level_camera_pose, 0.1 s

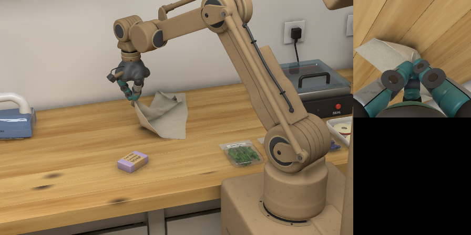R -162 751 1704, 0 100 0, -43 0 90, 0, tips 0 -7 118, 10 6 120, -8 5 119. Camera 885, -2 44 90, 100 4 0
R460688676500600500457500590000t500500500i500500500m500500500

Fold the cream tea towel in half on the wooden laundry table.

R459695674500600500460500592011t500521481i475485473m523487476
